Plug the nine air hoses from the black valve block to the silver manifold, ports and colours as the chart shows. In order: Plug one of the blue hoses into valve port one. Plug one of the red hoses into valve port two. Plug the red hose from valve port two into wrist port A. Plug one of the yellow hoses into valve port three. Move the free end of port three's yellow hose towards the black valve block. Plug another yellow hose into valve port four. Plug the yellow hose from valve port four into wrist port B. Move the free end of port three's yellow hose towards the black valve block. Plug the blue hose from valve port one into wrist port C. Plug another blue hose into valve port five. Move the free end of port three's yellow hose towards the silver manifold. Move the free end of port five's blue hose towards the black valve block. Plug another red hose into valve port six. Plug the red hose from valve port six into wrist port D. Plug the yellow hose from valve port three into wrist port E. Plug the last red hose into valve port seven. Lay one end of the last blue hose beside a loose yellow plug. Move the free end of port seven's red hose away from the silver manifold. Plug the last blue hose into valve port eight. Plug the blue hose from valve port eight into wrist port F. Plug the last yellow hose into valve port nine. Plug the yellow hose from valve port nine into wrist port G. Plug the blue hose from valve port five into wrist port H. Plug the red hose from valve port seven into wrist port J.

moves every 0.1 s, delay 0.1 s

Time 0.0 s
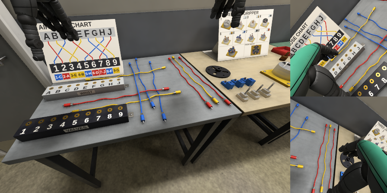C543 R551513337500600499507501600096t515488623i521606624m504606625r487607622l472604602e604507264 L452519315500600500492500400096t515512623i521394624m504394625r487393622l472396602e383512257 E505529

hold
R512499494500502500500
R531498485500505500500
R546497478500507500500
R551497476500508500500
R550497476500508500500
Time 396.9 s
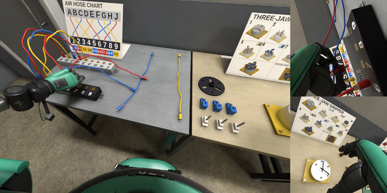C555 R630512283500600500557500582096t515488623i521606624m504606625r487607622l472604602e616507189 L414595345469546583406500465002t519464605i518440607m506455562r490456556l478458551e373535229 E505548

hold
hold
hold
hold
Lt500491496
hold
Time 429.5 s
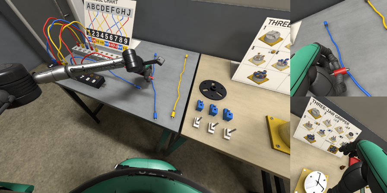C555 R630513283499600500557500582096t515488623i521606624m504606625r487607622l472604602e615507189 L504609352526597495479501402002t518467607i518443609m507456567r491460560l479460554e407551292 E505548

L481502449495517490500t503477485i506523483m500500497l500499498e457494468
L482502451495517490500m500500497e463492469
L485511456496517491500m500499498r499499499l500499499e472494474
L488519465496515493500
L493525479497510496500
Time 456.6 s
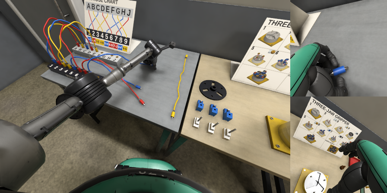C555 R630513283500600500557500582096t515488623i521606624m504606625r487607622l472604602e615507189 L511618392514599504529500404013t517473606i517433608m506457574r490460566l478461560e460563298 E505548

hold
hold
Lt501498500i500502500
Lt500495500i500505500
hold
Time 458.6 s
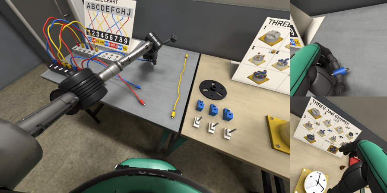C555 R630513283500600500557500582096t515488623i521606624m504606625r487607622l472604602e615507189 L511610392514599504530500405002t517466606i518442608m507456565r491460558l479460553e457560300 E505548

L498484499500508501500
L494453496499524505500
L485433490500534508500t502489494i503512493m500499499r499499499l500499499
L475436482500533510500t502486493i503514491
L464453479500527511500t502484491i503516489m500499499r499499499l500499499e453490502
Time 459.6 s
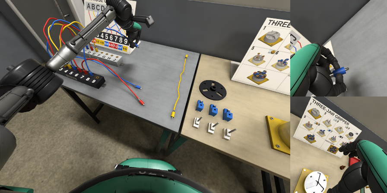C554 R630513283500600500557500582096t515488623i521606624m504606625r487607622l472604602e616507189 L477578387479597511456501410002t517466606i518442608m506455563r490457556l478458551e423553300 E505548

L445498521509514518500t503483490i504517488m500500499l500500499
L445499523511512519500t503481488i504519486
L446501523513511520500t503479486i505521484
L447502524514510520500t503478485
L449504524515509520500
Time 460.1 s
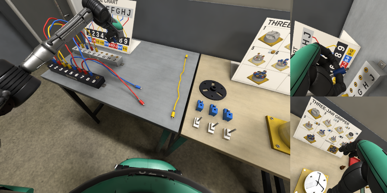C555 R630513283500600500557500582096t515488623i521606624m504606625r487607622l472604602e616507189 L449577400453581536439500421002t517466606i518442609m507455562r490457556l478458550e412551296 E505548

L452507526517507521500m500500501e483500490
L457512528518505521500
L463516530518503520500
L469518529515502517500
L475515525510502511500
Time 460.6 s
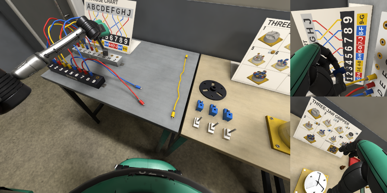C554 R630513283500600500557500582096t515488623i521606624m504606625r487607622l472604602e616507189 L429582413435551556434499425002t518466606i518442609m506455563r490457556l478458550e409554293 E505548

L482510518505501505500
L490505509
hold
Lt502482488i504519486m500500499
Lt501486492i503515490m500499498r500499499l500499499
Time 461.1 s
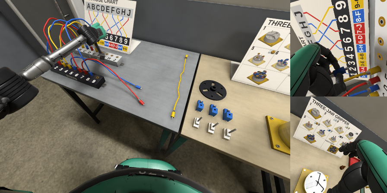C554 R630513283500600500557500582096t515488623i521606624m504606625r487607622l472604602e615507189 L424584418433546559433499426002t518466606i518442609m506455563r490457556l478458550e411554294 E505548

Lt501491495i502511493
Lr500500499
Lm500500501l501500501
hold
L501503500501500501500
L501518499503500503500
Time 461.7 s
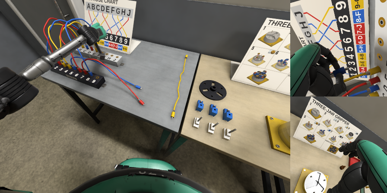C554 R630513283500600500557500582096t515488623i521606624m504606625r487607622l472604602e616507189 L424585418433545559433500425003t518466606i518442608m506454562r490456555l478458550e411555294 E505548

L502533499504500505500
L501537499504500506500t501489494i502512492r500500501
L501530499503500505500t501490495i502511493
L500522499502500503500
L501516499
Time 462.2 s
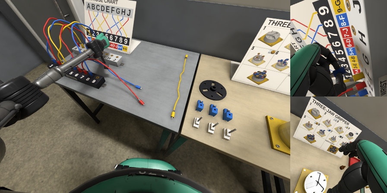C555 R630513283500600500557500582096t515488623i521606624m504606625r487607622l472604602e616507189 L425599418430537561433498425003t518466606i518442608m506454562r490457556l478458551e416562292 E505548

L500508500
hold
hold
hold
hold
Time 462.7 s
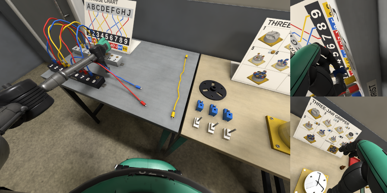C554 R630513283500600500557500582096t515488623i521606624m504606625r487607622l472604602e615507189 L425602418430536562433498425003t518466606i518442608m506454562r490457556l478458551e417563293 E505548

hold
L499500499
hold
hold
L500499500
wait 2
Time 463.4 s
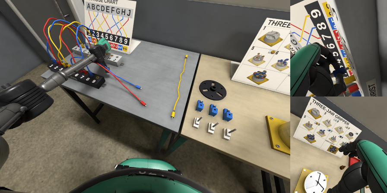C554 R630513283500600500557500582096t515488623i521606624m504606625r487607622l472604602e616507189 L425602418430536562433498425003t518466606i518442608m506454562r490457556l478458551e416563292 E505548

hold
L500501500501500500500
L500502501
L500504500
L500505500
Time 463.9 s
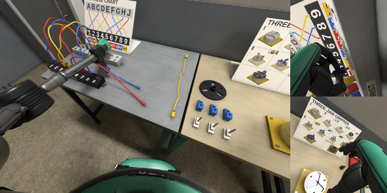C554 R630513283500600500557500582096t515488623i521606624m504606625r487607622l472604602e616507189 L425602418430536562433499425003t518466606i518442608m506454562r490457556l478458551e417564292 E505548

L500505500
L500504500
L499504500t501488493i503513491l500501500
Lt501485492i503515490
L499503500500500501500t502483490i504517488
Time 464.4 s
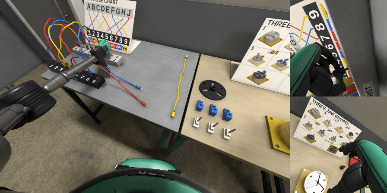C554 R630513283500600500557500582096t515488623i521606624m504606625r487607622l472604602e615507189 L425604418430536562433499425003t517466606i518442608m506454562r490457556l478458551e418565293 E505548

Lt503481489i505519486
Lt503479487i504521484
Lt503478486
hold
Lt503478486i505522483
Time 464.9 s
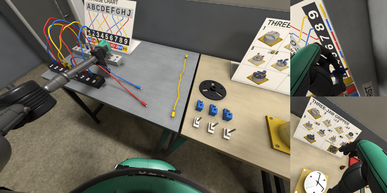C554 R630513283500600500557500582096t515488623i521606624m504606625r487607622l472604602e615507189 L425604418430535562433499425002t517466606i519442608m506454562r490457556l478458551e418565293 E505548

L499504500
L499507499
L498509499
L497511499
L497512500
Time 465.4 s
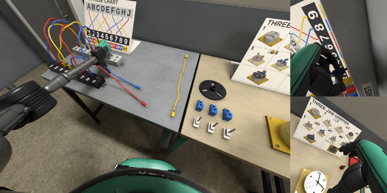C554 R630513283500600501557500582096t515488623i521606624m504606625r487607622l472604602e615507189 L425604418430535562433499426002t517465606i518442609m506454562r490457556l478458551e418565293 E505548

L497512500
L496512499
L495512498
L495512498
L496512497
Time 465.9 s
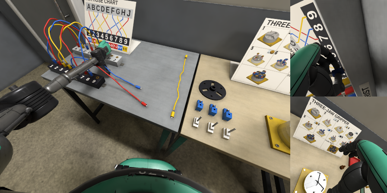C554 R630513283499600501557500582096t515488623i521606624m504606625r487607622l472604602e615507190 L424605419430535563433500426002t515465605i518442609m506454562r490457556l478458551e418565293 E505548

hold
hold
hold
hold
hold
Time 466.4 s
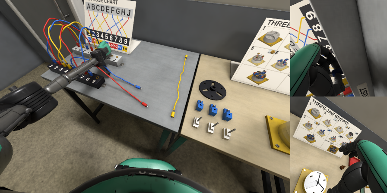C554 R630513283500600500557500582096t515488623i521606624m504606625r487607622l472604602e615507189 L424606418430535563433500426002t516465606i518442609m506454562r490457556l478458551e418566292 E505548

L498504499
L500500500
L500497501
L500496500
L500496500t504480488i505521485
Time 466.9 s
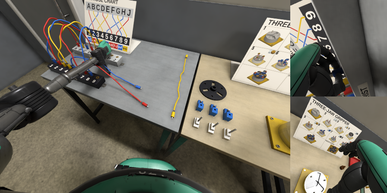C555 R630513283500600500557500582096t515488623i521606624m504606625r487607622l472604602e616507189 L425605418430535562433498425002t517465606i518442609m506454562r490457556l478458551e418565292 E505548

Lt503480487
Lt502479486i505522484
hold
hold
hold
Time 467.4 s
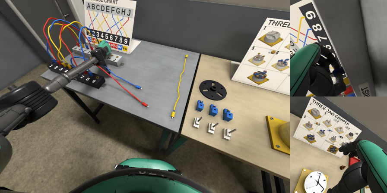C555 R630513283500600500557500582096t515488623i521606624m504606625r487607622l472604602e616507189 L425605418430535562433498425002t518465606i518442609m506454562r490457556l478458551e418565292 E505548

hold
hold
L500498499t501488494i503512493
L500499499t500500499i500501500
L500501499t499501500i498500500
Lt498502500i494499499
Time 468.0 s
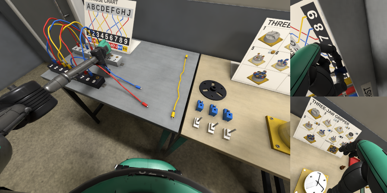C554 R630513283500600500557500582096t515488623i521606624m504606625r487607622l472604602e615507189 L425605418430535562433499426003t518466606i521441610m506454562r490457556l478458551e418565292 E505548

Lt499503500i498498499
L500501499t500503500i499497499
L505498494500496500500t500508500i498491498m500501504r500502503l500501503
L511495489500492499500t500505501i499493499m500501506r500501503e499501500
L515491487500490499500t500503500r500502506l501502506
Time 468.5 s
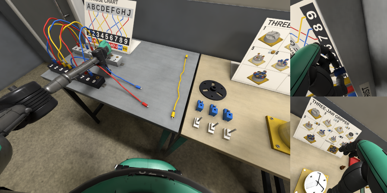C555 R630513283500600500557500582096t515488623i521606624m504606625r487607622l472604602e616507189 L427604415426535557438499421015t517474607i517433608m506455567r490458559l478460553e418565292 E505548

L513487489500490500500m500500506l501501503
L512485490499490500500m500500505
L510483491499490500500i500501500m500501505r500500502l500500502
L509482491500493500500m500501503r500500502l500500503
L512480491499497499500l500500502
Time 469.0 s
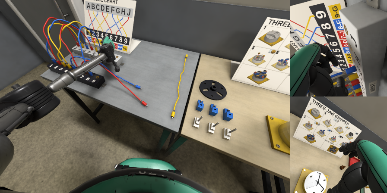C555 R630513283500600500557500582096t515488623i521606624m504606625r487607622l472604602e615507189 L432596410419536546450499413014t518474606i518433608m506456573r490459563l478461558e420565293 E505548

L525475488495505494500r500500502l500500502
L540468485491513487500m500500501l501500501
L548464480488517483500
L550466477486518483500r500501501
L549475470485519484500e488488500
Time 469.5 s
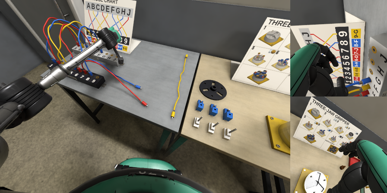C555 R630513283500600500557500582096t515488623i521606624m504606625r487607622l472604602e616507189 L452583402438558553434498425014t517474606i518433608m506457574r490459565l479461559e415561293 E505548

L546485463484519484500
L542494456483518485500
L540500452482518486500
L539503451481518488500
L538503451481518489500
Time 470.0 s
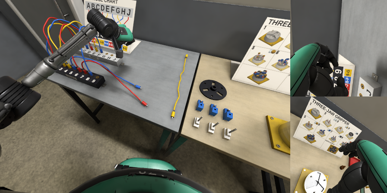C555 R630512283500600500557500582096t515488623i521606624m504606625r487607622l472604602e616507189 L475580381472583547414499450014t517474606i518433608m506457574r490460566l479461559e410560291 E505548

L539504451480518490500
L538504451479518491500
L539504452478518493500
L539504452478518494500
L540504452478518495500
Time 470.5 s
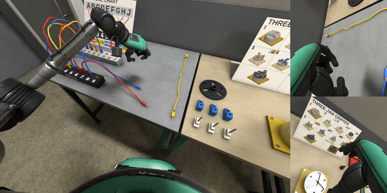C555 R630512283500600500557500582096t515488623i521606624m504606625r487607622l472604602e616507189 L497583353496598517402499482014t517474606i518433608m506457574r490460566l479461559e414562292 E505548

L539504451478518497500
L539504451478517498500
L539505451478517500500
L537513452478518501500
L534522453478518502500
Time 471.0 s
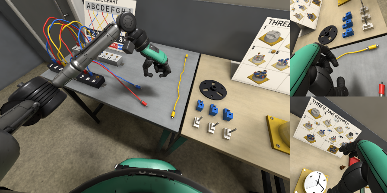C555 R630512283500600500557500582096t515488623i521606624m504606625r487607622l472604602e616507189 L514586330498599484400499510014t517474606i518433608m506457574r490460566l479461559e429565296 E505548

L528534457478518504500
L523541461480517505500
L517541468485512504500e525512495
L512534474491507502500
L506520486496503501500
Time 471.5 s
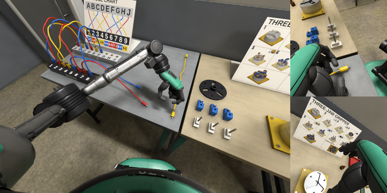C555 R630513283500600500557500582096t515488623i521606624m504606625r487607622l472604602e615507189 L525603310485589458406500534014t517474606i518433608m506457574r490460566l479461559e443571294 E505548

L502508494
hold
hold
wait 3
L500500501
hold
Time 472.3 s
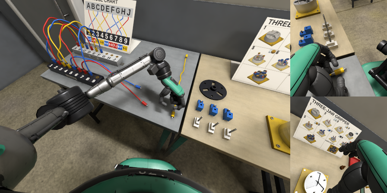C555 R630512283500600500557500582096t515488623i521606624m504606625r487607622l472604602e615507189 L525606309484589457406500535014t517474606i518433608m506457574r490460566l479461559e444572294 E505548

hold
hold
L509512496
L516523493
L516528492500499500500
L510524495
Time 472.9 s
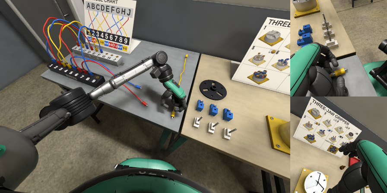C555 R630512283500600500557500582096t515488623i521606624m504606625r487607622l472604602e616507189 L529611307484589457406500535014t517474606i518433608m506457574r490460566l479461559e448574292 E505548

L505519497
L502515499
L500509501
L500503500500500500500
hold
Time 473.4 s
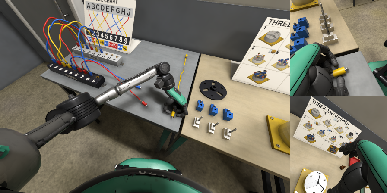C555 R630512283500600500557500582096t515488623i521606624m504606625r487607622l472604602e615507189 L531619306484589457406500534013t518474606i518433608m507457574r490460566l479461559e449576291 E505548

hold
hold
hold
Lm499500501
Lt500499500i500501500
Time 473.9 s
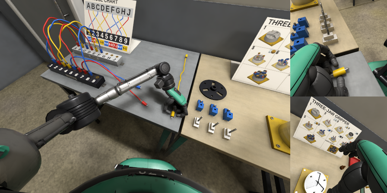C555 R630512283500600500557500582096t515488623i521606624m504606625r487607622l472604602e615507189 L531619306484589457406500534013t518474606i518433608m506457574r490460566l479461559e449576291 E505548

Lt500495500i500505500
hold
Lt500496500i501505500m501500500
Lt500501500i501505500
Lt500503500i501505500
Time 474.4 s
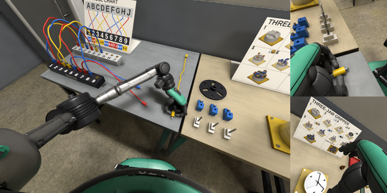C555 R630512283500600500557500582096t515488623i521606624m504606625r487607622l472604602e615507189 L531619306484589457406500534007t518470607i518439608m506457574r490460566l479461559e449576291 E505548

Li500505500
Li500505500
Li500505500
Li501505500
Lt500493498i501505497
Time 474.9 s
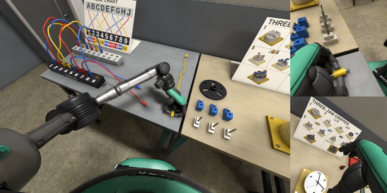C555 R630512283500600500557500582096t515488623i521606624m504606625r487607622l472604602e615507189 L531619306484589457406500534007t518473607i519445608m507457574r490460566l479461559e449576291 E505548

Lt501484493i503512491m500500497r500500497l500500498
Lt502478489i504517486
L499484500t501484492i503515489m500500497r500500497l501500497
L499461499501500500500t501487493i503515490m500500497r500500497
L497444497503500499500t500492496i502511493m500500497r500500497l501500498
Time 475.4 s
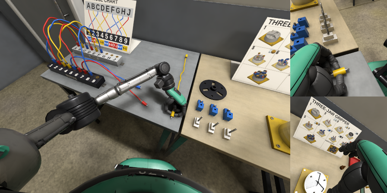C555 R630512283500600500557500582096t515488623i521606624m504606625r487607622l472604602e615507189 L531615306484589457406500534002t518468606i519444608m507457571r490460563l479461557e448575292 E505548

L493441494504500498500t501492495i502512492m500500497r500500497l500500498e485485510
L490441492505500498500t501489493i502515490m500500497r500500497l500500498
L487443491506500498500t502487491i502517488m500500497l500500498
L482446491507501498500t502485490i504519486m500500497r500499497l500499498
L475448492507503497500t502483488i505520484m500500497l500499498
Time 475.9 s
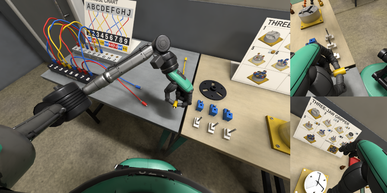C555 R630513283500600500557500582096t515488623i521606624m504606625r487607622l472604602e616507189 L527587303488593466406500534002t518467607i519444608m507456566r491460559l479460554e440568297 E505548

L466453492508506496500t502481487i505521483m500499498
L458459492509508496500r499499499l500499499
L452467494510509496500t502482488m500499499l500499499
L448473496511510495500r499499499e456483496
L445482501511509495500e447482489
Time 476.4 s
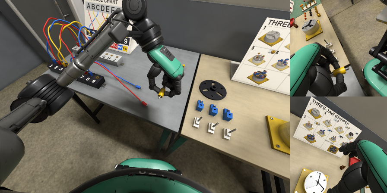C555 R630513283500600500557500582096t515488623i521606624m504606625r487607622l472604602e615507189 L508566301492598483410500544002t518466606i519444608m507455563r490459557l478459551e424562297 E505548

L442490506511507494500
L442500511512503493500r500498499
L444510515513499492500
L447517519514497492500
L449521522514496493500
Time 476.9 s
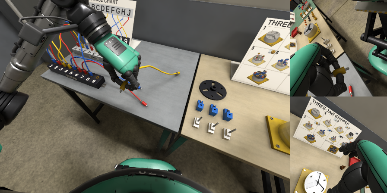C555 R630513283499600500557500582096t515488623i521606624m504606625r487607622l472604602e616507189 L478566307505600508412501548002t518467606i519444608m507455563r490457556l478458551e396560280 E505548

L452522524515495493500e459496447
L455522525515494493500
L461521525516492493500
L468518524516490493500
L474515523516488494500
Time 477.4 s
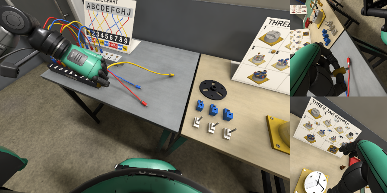C555 R630512283500600500557500582096t515488623i521606624m504606625r487607622l472604602e616507189 L459575319514593533408500539002t518466606i519444608m507455563r490457556l478458551e379554254 E505548

L478513522515488495500e492500466
L480512522515488496500
L481513522516487496500
L481512523516486497500
L482511523516486498500
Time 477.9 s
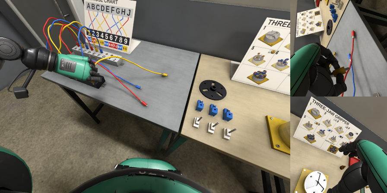C555 R630513283500600500557500582096t515488623i521606624m504606625r487607622l472604602e616507189 L447582332511578562401500517002t518467606i519444608m507455563r490457556l478458551e379561239 E505548

L483509525516487499500
L485508525516487499500
L485505528516487499500
L486503530516487500500
L488507534515487501500
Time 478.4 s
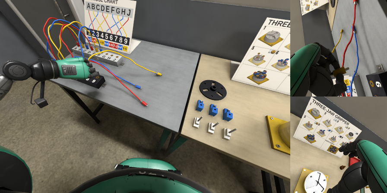C555 R630513283500600500557500582096t515488623i521606624m504606625r487607622l472604602e616507189 L437584347495558581400500495002t518467606i519444608m507455563r490457556l478458551e384570233 E505548

L490515537514488501500
L493524534510492501500
L496529525506496500500
L499522513
L501511505
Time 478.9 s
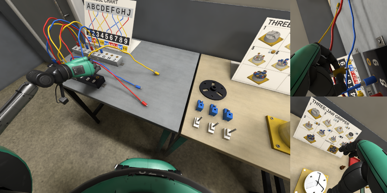C555 R630513283500600500557500582096t515488623i521606624m504606625r487607622l472604602e615507189 L433593360484545588402500483002t518467606i519444608m507455563r490457556l478458551e389577237 E505548

L502502501500500500500t501483488i505521484
Lt501487491i504518488m500499499l500499499
Lt500491494i503514491m500499498r500499499
Lt499495496i502512493
L500500500m499500500
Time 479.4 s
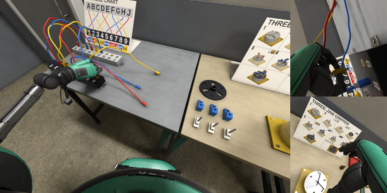C555 R630513283500600500557500582096t515488623i521606624m504606625r487607622l472604602e615507189 L433595361484545588402500482003t518467607i520444609m507454561r490456555l478457550e389577238 E505548

Lm500501501
hold
Lt503494495r500501501
hold
hold
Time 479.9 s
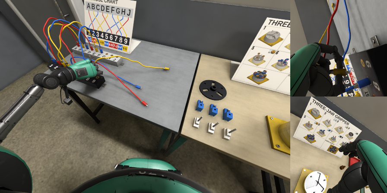C555 R630513283500600500557500582096t515488623i521606624m504606625r487607622l472604602e616507189 L433595361484545588402500483002t516467607i525445608m507455562r490457555l478457550e389577238 E505548

hold
hold
Lt505494495l500501501
hold
Li496512492
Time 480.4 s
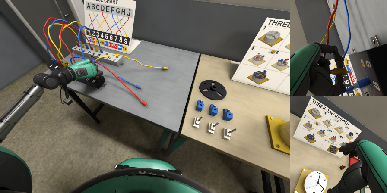C555 R630513283500600500557500582096t515488623i521606624m504606625r487607622l472604602e616507189 L433595361484545588402500483002t517467607i525445608m507455562r490457556l478458551e389577238 E505548

hold
hold
Li501511494
hold
hold
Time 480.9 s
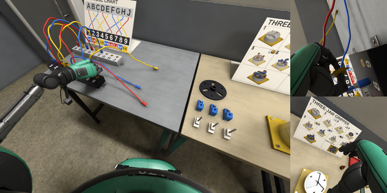C555 R630513283500600500557500582096t515488623i521606624m504606625r487607622l472604602e616507189 L433595361484545588402500483003t521467607i522444609m507455562r490457556l478458551e389577238 E505548

Li498513491
hold
hold
Li501511493
hold
